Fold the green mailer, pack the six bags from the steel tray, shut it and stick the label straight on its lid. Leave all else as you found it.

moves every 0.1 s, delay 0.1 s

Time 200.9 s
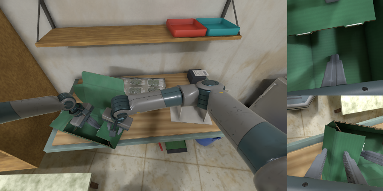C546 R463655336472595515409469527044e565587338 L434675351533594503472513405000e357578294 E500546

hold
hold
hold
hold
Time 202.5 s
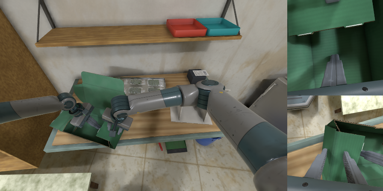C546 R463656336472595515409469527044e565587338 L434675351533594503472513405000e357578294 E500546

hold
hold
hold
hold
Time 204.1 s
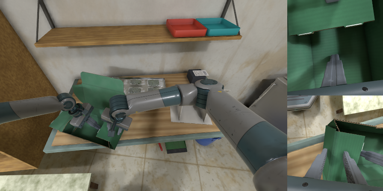C546 R463655335474596514408471527044e564587338 L433675350533594503472513405000e356577293 E500546

R498509485500498497500 L496511481499498499500 B511502492
R497509482500498497500 L496511478499498499500 B513502490
R497509481500498497500 L495511476499497499500 B514502489
R497509480500498497500 L495511476 B515502489
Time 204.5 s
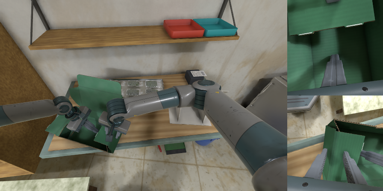C546 R461656329474596513407471525044e561588338 L431675343533594503475512404000e353577289 E500546

R497509480500498497500 L496511476500498499500 B515502489
R497509481500498497500 L496511476500498499500 B514502490
R498509482500498497500 L497511478501498499500 B513502491
R499509484 L498511481501498499500 B511502492
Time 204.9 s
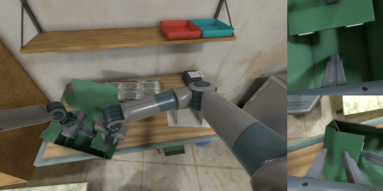C546 R459656321474596512407471522044e558589337 L429675335532595504477512403000e349576282 E500546

R500509488500499497500 L499511484 B509501493
R501509491 L500511488500499499500 B506501495
hold
R503509498500500497500
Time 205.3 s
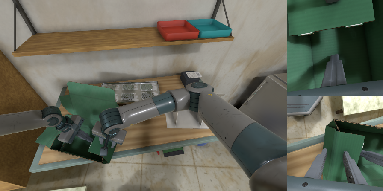C546 R458656318473596512406471521044e556589336 L427675331532595505479512403000e348575278 E500546

L503511497
hold
hold
R500506501500500500500 L497495501500500500500
R499511501 L493490503
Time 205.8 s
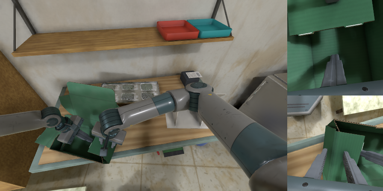C546 R458656317473596512406471521044e556590336 L427675330533594506479513403000e347575277 E500546

L483484507499500499500
R501511500 L475482509499499498500
L466487512499499496500
R501511500 L461494514499500495500
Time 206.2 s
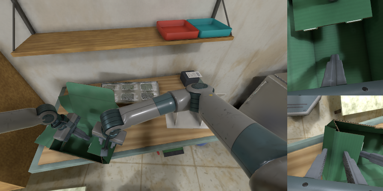C546 R457656317471595512407469520043e557590336 L421670332534594505480512403000e344571273 E500546

L457498515499500494500
L454500515500500494500
L450500516500500494500
L446500517500500494500
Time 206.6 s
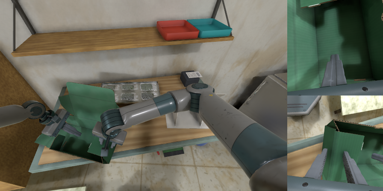C546 R457656317471595512407469520043e557590336 L407669337540592504480513403000e343569268 E500546

L445500518500500492500
L445500519500500491500e502504505
L448501520500501490500
L451501520500501490500
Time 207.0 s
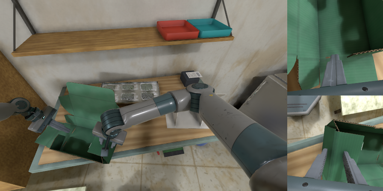C546 R457656317471595512407469520043e557590336 L391669342547588503481514403000e342570267 E500546

L456501521500500490500
L461502523500500491500
L473502531500500493500
L487503538
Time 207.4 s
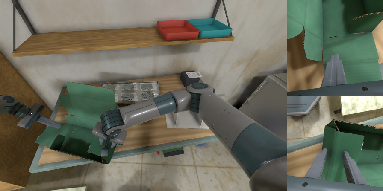C546 R458656317471595512407469520043e557590336 L374670351559581503483516403000e347576276 E500546

L500503542500500498500
L507503541e530514545
L512503538
L515503533
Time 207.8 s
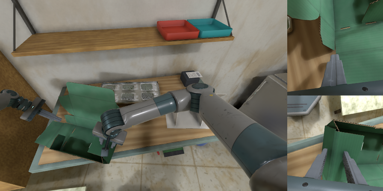C546 R457656317471595512407469520043e557590336 L373671364561579502483516403000e357582290 E500546

L521504524
L526505514
L530505504
L531505497
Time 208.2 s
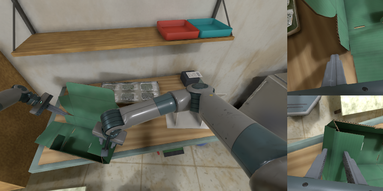C546 R457656317471595512407469520043e557590335 L380672372561579502483516403000e361584295 E500546

L525504495
L519503495
L511502497
hold
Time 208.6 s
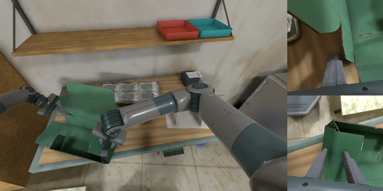C546 R457656317471595512407469520043e557590336 L388674371561579503483516403000e359584293 E500546

hold
hold
L499497496e498496499
L498496492e495494495
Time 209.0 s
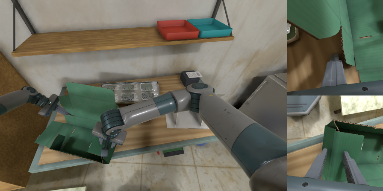C546 R457656317471595512407469520043e557590335 L388674370561579503483516403000e358583292 E500546

L495494487e491492490
L493494484
L492494482
L491495480
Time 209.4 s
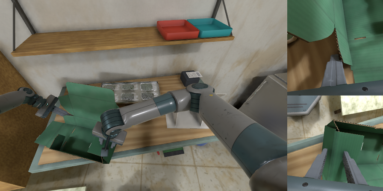C546 R457656317471595512407469520043e557590336 L386672366561579503483516403000e354580288 E500546

L493496479
L494497479
L497497479
L498497479
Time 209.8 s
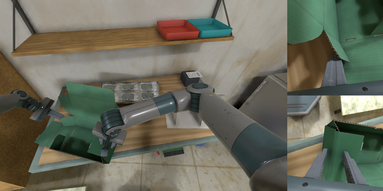C546 R457656317471595512407469520043e557590336 L384671360561580503483516403000e351579283 E500546

L501498479501500500500
L502499479501500501500
L504499479502499503500
L506499480504499504500
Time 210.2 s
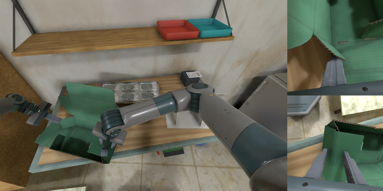C546 R457656317471595512407469520043e557590336 L385671352560580504483517403000e347576275 E500546

L508499481505499504500
L510499482505499504500
L513499484504498505500
L514499485504498506500
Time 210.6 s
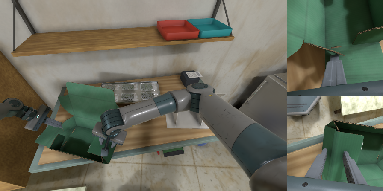C546 R457656317471595512407469520043e557590336 L388670347555583510484522404000e343572267 E500546

L515499487503499507500e495488490
L516499489502499508500
L517499492502499510500
L518500493502499511500
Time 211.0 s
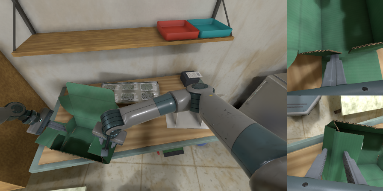C546 R457656317471595512407469520043e557590336 L393671343547588513484523404000e341569263 E500546

L518499495503499512500
L518499497504499511500
L519499500504498510500
L520499502505498509500
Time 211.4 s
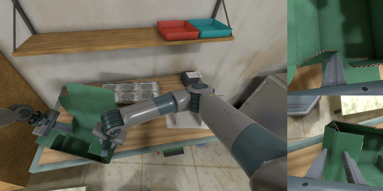C546 R457656317471595512407469520043e557590336 L398671342536592517482524405000e341568264 E500546

L520499505505498508500
L519499506505499507500
L516499507504499506500
L512499507503499504500
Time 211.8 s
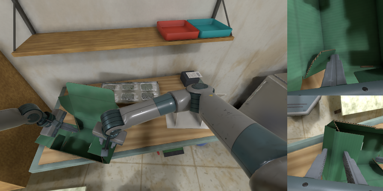C546 R457656317471595512407469520043e557590336 L404671343525594523481528406000e342569267 E500546

hold
L504500503501500501500
hold
hold
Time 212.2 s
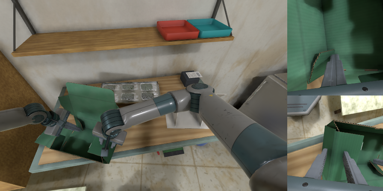C546 R457656317471595512407469520043e557590336 L406671345523594525481529406000e343570269 E500546

hold
L496495496499500500500
L492489493497500501500
L486479490495500502500
L483472488494501503500
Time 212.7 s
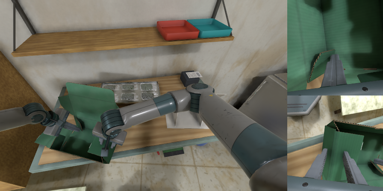C546 R457656317471595512407469520043e557590336 L404669344523595523481527406000e342568267 E500546

L482466488493501505500
L482463489492500507514
L484461489492500508510
L484463488491500509540
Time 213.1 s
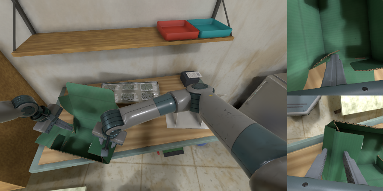C546 R457656317471595512407469520043e557590336 L399659340518597516479520404000e341564265 E500546

L485472489491500509534
L487484490492500508540
L491495493493500506535
L493501496495500505540
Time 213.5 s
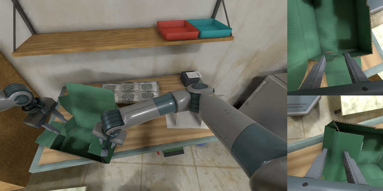C546 R457656317471595512407469520043e557591336 L394649336508599506478508403067e341561266 E500546

L495504498497500503517
L497504498498500502500
Le501498504
L500501499
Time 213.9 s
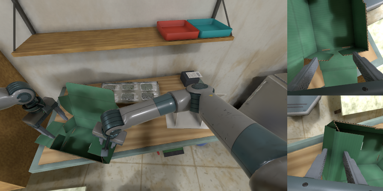C546 R457656317471595512407469520043e557590336 L392650336505600502478503403094e341562267 E500546

hold
hold
hold
hold
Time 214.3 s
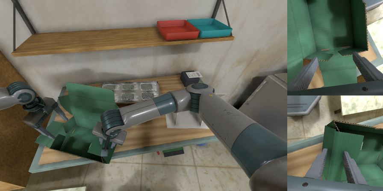C546 R457656317471595512407469520043e557590336 L392650335504600502478503403094e341561267 E500546

L499503501
L498506501
L498510501
L500511500
L501510500
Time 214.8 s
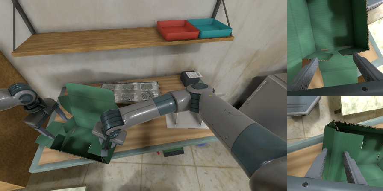C546 R457656317471595512407469520043e557590336 L391653336504600502478503403094e342562268 E500546

R501509500 L501507500
R502504500 L500504500
R503499500 L500504499
R503497500500500498500 L500505499
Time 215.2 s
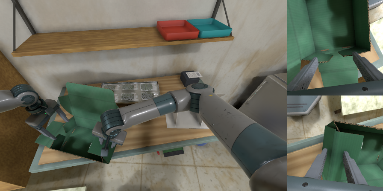C546 R457656317471595512407469521043e557590336 L391654336504600501478502403094e342562269 E500546

R503498500501500499500 L500505499501500500495
R504498499501500501500 L500505498
R504499499502500502500 L500505498501500500492
R504500499
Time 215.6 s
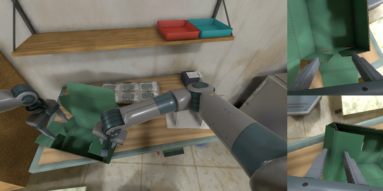C546 R459655317471595512407469520043e558589336 L391655336504600501478502403081e342562269 E500546

R504500499502500502494 L500505498501500500494
R505500499501500502500 L501507498
R505501499501500502500 L501507498500500500493
R504501499 L501508497
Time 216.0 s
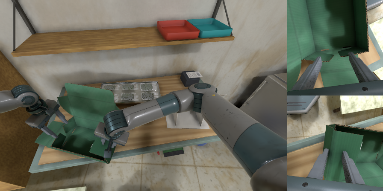C546 R460655317468594514408466520037e561591335 L392655336504600502478503403067e342563268 E500546

R503501499 L500508498
hold
hold
L500507497500500500494
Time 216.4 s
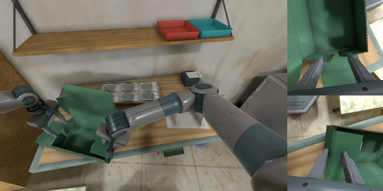C546 R460655317468594514408465519037e561591336 L391656337504600502478503403066e342563269 E500546

hold
hold
L500507497
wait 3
L500508497499500501493
